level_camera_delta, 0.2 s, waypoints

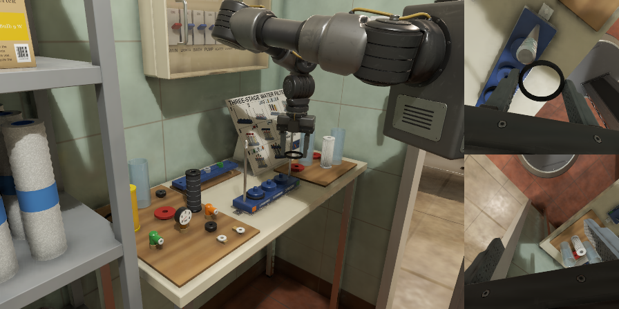R 576 58 966, 0 100 0, -95 0 -31, 110. L 200 350 996, 0 100 0, 93 0 -36, 59. Base. Camera 481, 0 34 94, 100 -1 0

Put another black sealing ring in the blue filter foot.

R501501500 L468578524500483500494 B500500500
